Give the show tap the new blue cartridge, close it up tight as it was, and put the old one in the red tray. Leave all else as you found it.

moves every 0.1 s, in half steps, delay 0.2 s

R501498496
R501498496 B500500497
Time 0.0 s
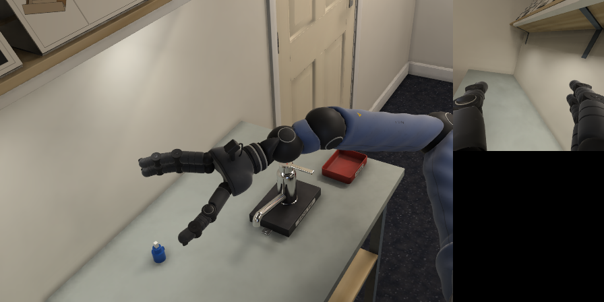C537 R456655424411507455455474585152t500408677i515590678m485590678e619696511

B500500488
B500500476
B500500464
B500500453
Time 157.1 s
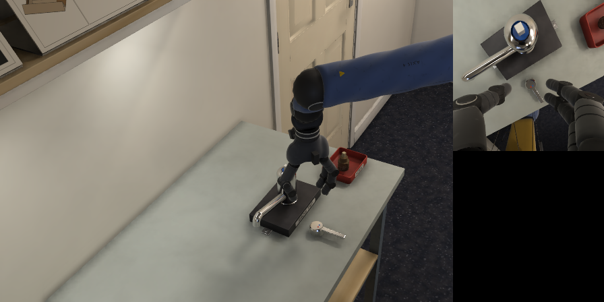C537 R531724497500600500593500538065t500456677i515543678m485543678e636612468

R510534478500464500500e511524515
R508538481500464500500e514542529
R508538486499466502500e511542530
R505536489499468502500
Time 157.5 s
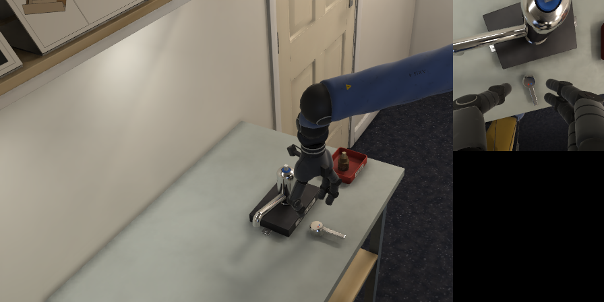C537 R534732492501600500579499562065t500456677i515543678m485543678e639616470

R504530491500472500500
R500524493500478500500
R499516494500482500500e499518512
R501512496500488500500e504524515
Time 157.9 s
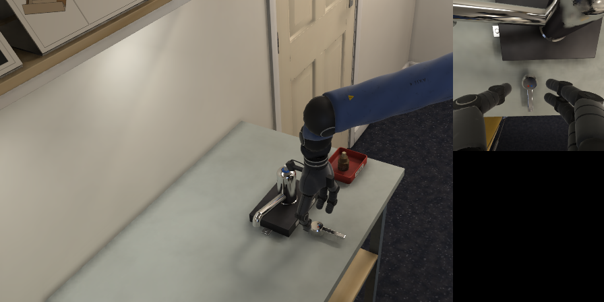C537 R535740491500600500562500578065t500456677i515543678m485543678e640621474

R501506498500494500500
R501500498
hold
hold
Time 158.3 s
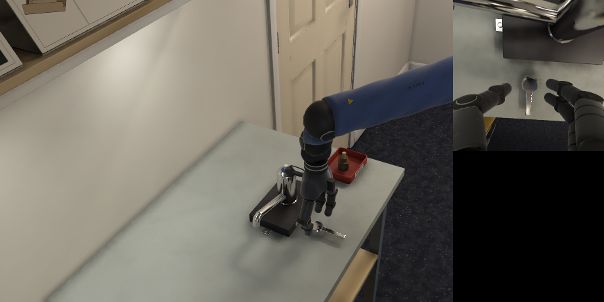C537 R535743491500600499556500583065t500456677i515543678m485543678e640624476

R501510498t500504500i500496500m500496500
R503524500t500505500i500495500m500495500
R503530500t500505500m500495500
R500526497t500501500i500499500m500499500
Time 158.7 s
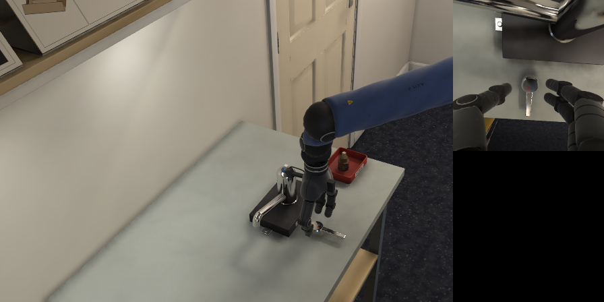C537 R536745491500600500556500583062t500457677i515542678m485542678e640625476

R500520497t500506499i500496499m500495499
R500512497t500502500i500497500m500497500
R500504497t500505499i500496499m500496499
Rt500499500i500499500m500500501
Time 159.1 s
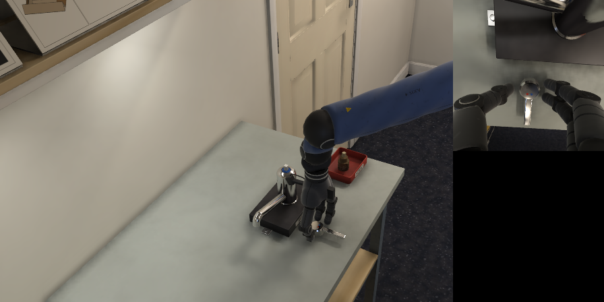C537 R536750491501600500556500583053t500462676i515538678m485537678e639628479

hold
Ri500501501
Rt500503501i500497501m500496500
Ri500496501m500494500
Rt500504500i500495500
Rt500505500i500495500m500494500
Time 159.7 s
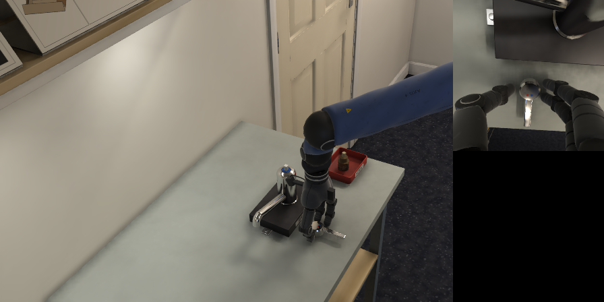C537 R536751491500600500556500583048t500464677i515535678m485535679e640629479

R500498497t500505500i500494500m500494500
Rt500505500i500495500m500494500
Rt500505500i500495500m500494500
Rt500505500i500494500m500494500
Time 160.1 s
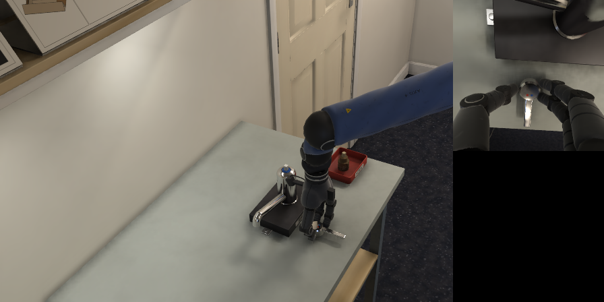C537 R536751491500600500556500583036t500470677i515529678m485528679e640629479

Rt500504499i500497499m500496499
Rt500512496i500490497m500490496
Rt500521492i500484494m500483494
Rt500523491i500482494m500481493
Rt500524491i500482494
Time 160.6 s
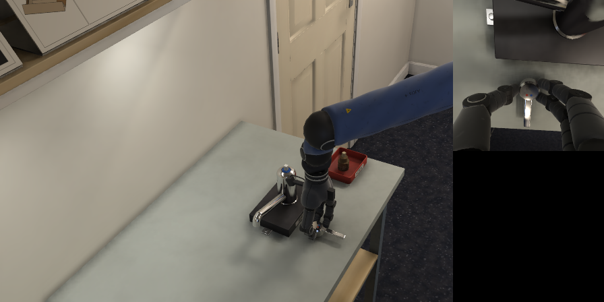C537 R536751491500600500556500583030t500472677i515526678m485524678e639629479

R500494497t500523491m500481493
R500482497
R498464499
R497444500
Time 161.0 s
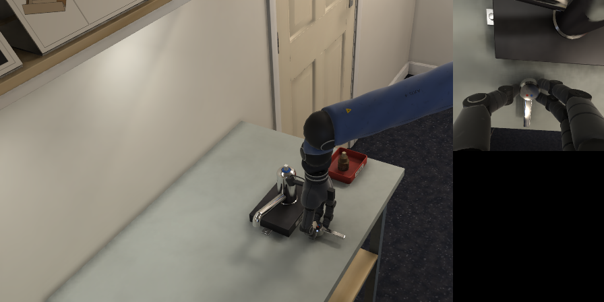C537 R536751491500600500556500583029t500473676i515526678m485524678e640629479

R495426504e505468479
R490412510e497460473
R483404520500502500500e489460473
R478404531
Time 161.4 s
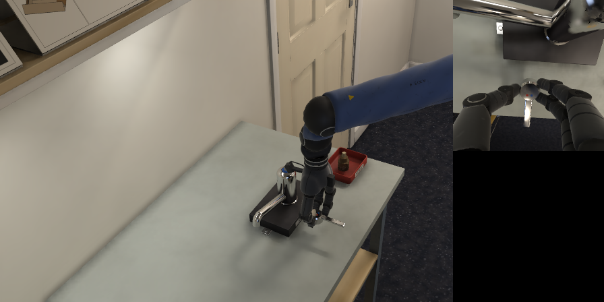C537 R535738492500600500556500583029t500473676i515525678m485524678e641624475

R473408539
R466416549501500498500
R461426556501502498500
R459440559
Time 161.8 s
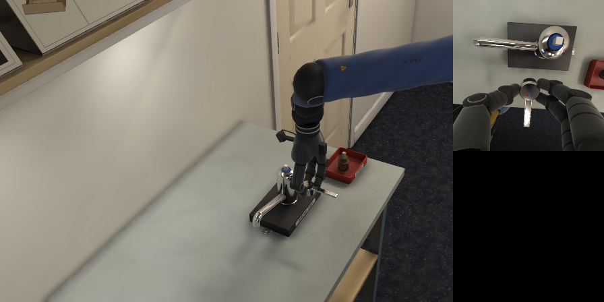C537 R530717500499600499557501582029t500473676i515525678m485524678e637615470

R460456560e432484489
R465480554
R470500543503502500500
R482516526
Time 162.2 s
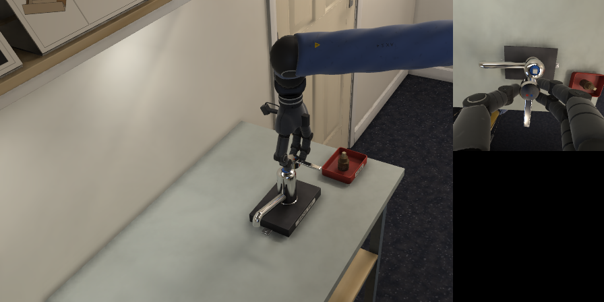C537 R521706513500600499557501582029t500473676i515525678m485524678e624610466

R491520509
R498512499
hold
hold
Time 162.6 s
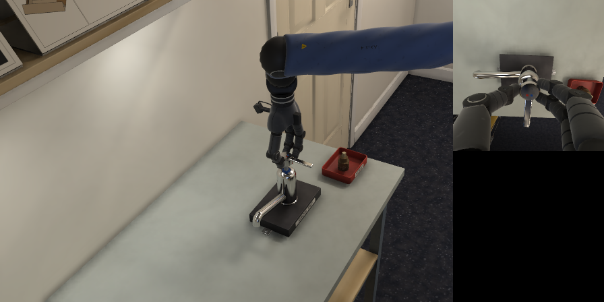C537 R518710519500600499558501581029t500473676i515525678m485524678e617612468

hold
R498500496501498498500
R498506496
R499506494501498498500
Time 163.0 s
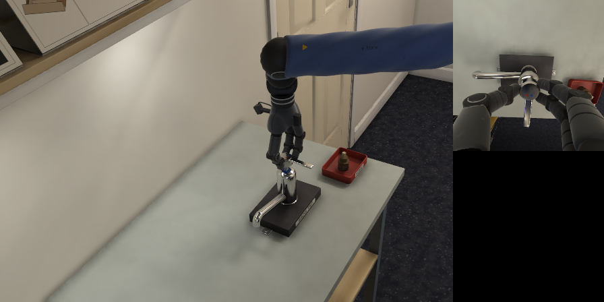C537 R518710519500600500558500582029t500473676i515525678m485524678e617612468

R501506496
R501506496500498500500
R500506497
R498506496
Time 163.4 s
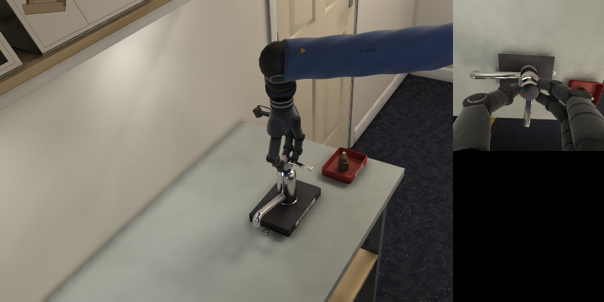C537 R518713518501600500557499582029t500473676i515525678m485524678e617612468

R498506496
R500506497
R500506497
R500508497
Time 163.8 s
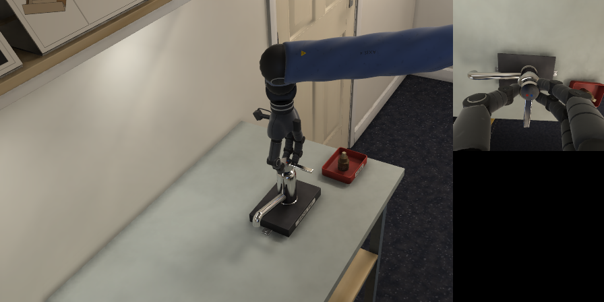C537 R518715518501600500556499583029t500474676i515525678m485524678e617613469

R498506496
R498506496
hold
hold
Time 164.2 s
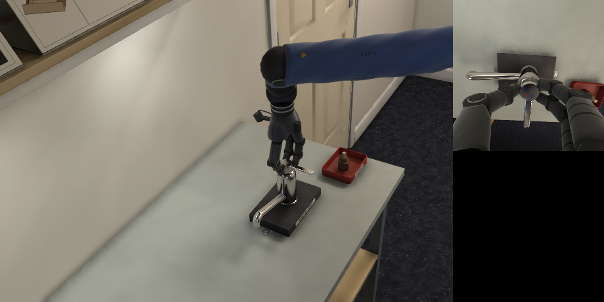C537 R518716518501600500556499583029t500474676i515526678m485524678e617614470

R498500499
R498494499
R498492496
R498492496
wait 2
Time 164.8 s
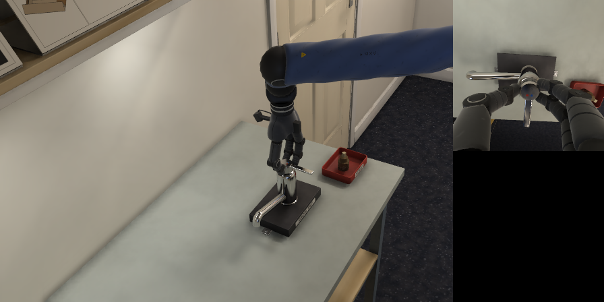C537 R518716518501600500556499583029t500474676i515526678m485524678e617614470

R497494498t500512496i500490497m500490497
R497496498t500499500i500499500m500499500
Rt500498500i500501500m500501500
R498494496t500498500i500503500m500503500
R498492496t500497500i500504500m500504500
R500486497t500492500i500508500m500509500
R500472497t500484500i500515500m500519499
R500460497t500478500i500521500m500524499
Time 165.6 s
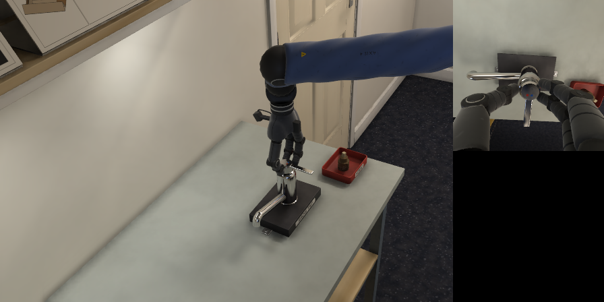C537 R517715518501600500556499583036t500470676i515529678m485528679e617614469

R501458496504500505500t500474500i500525499m500526499
R502462494508500513500t500474500i500527500m500525500
R507462493513500519500t500475500i500526500m500526500
R510458490517500524500t500473500i500523500m500527500
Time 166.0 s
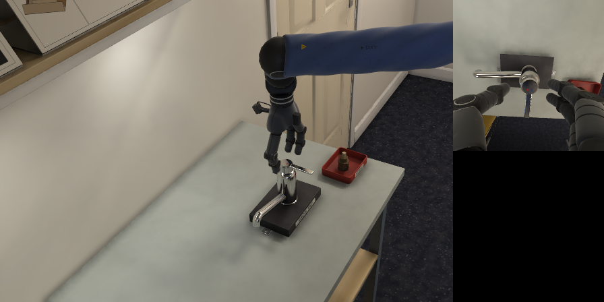C537 R517708518500600501556499583080t500448677i515549678m485551678e618611467

R510454482518500530500t500477500i500524499m500522500
R510454478520500531500t500485500e619518498
R514458473520500531500m500506500e618524495
R515458471520498531500t500498500e617534496
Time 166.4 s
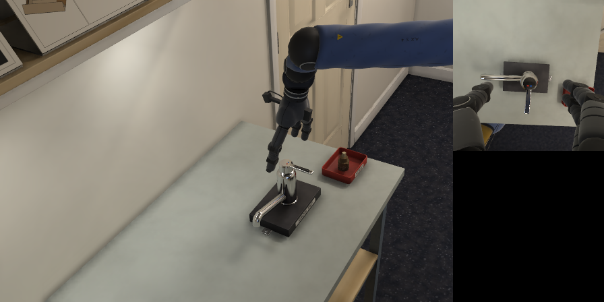C537 R519700517482598513556499583145t500415677i515581679m485584678e639612467

R519462469519498533500e616544498
R520466468517500531500
R522470464518500530500
R521474463518498530500e595570503
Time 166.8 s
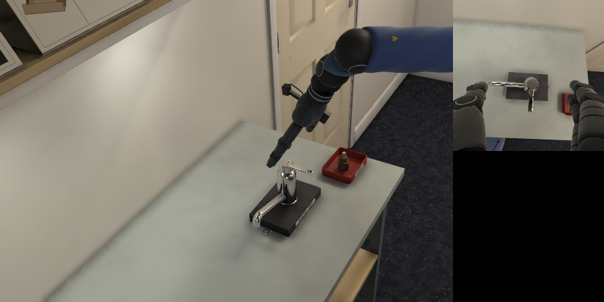C537 R522691512461588528556499583152t500408677i515590678m485590678e664617465

R520480465516498526500e584582512
R519486472512500521500
R515490479510500517500
R509494480508500513500
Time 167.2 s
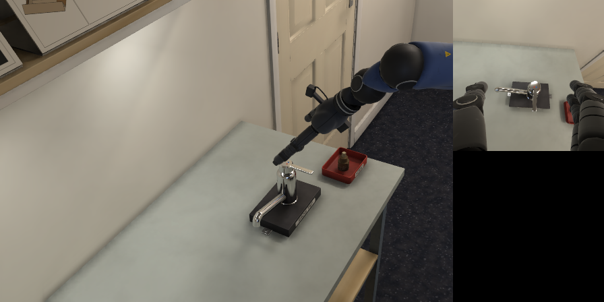C537 R527685505444573539556499583152t500408677i515590678m485590678e683630465

R505496486504500508500
hold
R500498497
hold
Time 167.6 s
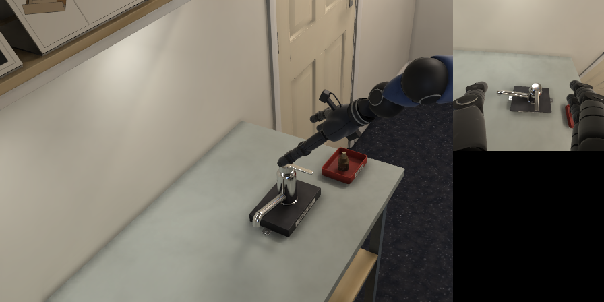C537 R529684502437565543557500582152t500408677i515590678m485590678e691636464

hold
hold
hold
hold
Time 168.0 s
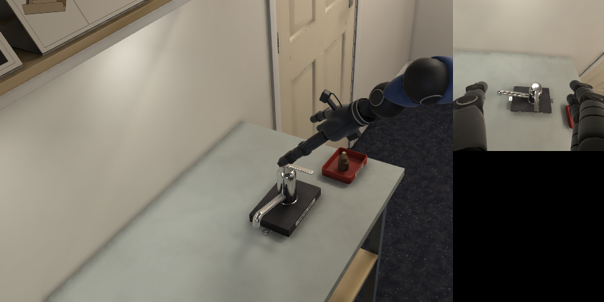C537 R529684502437565543557500582152t500408677i515590678m485590678e691637464

hold
hold
hold
hold
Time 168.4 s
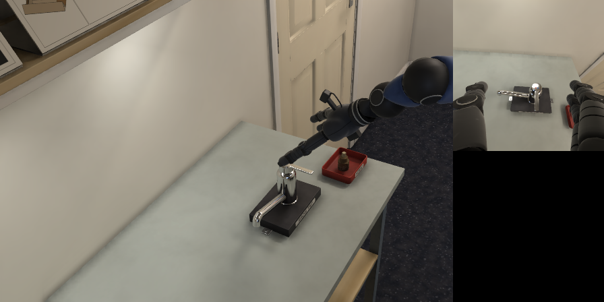C537 R529684502437565543557500582152t500408677i515590678m485590678e691637464

done
